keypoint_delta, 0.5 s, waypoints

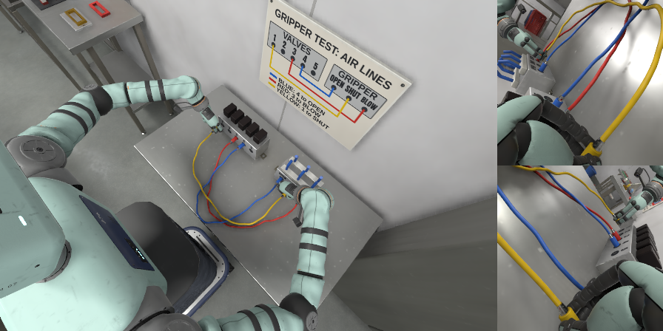R 173 822 270, 12 99 12, -70 0 72, 8, tips 14 28 104, 17 49 106, 3 49 104. L -99 822 540, 12 99 12, -72 1 70, 8, tips 13 -28 104, 18 -48 106, 3 -48 105. Base. Camera 882, 4 91 42, 100 -5 0

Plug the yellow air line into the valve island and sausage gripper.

R500506500496499508507499496t503532483i500476488m501489495 L502505502505500494493501504t504466482i498525487m501509495 B500500500
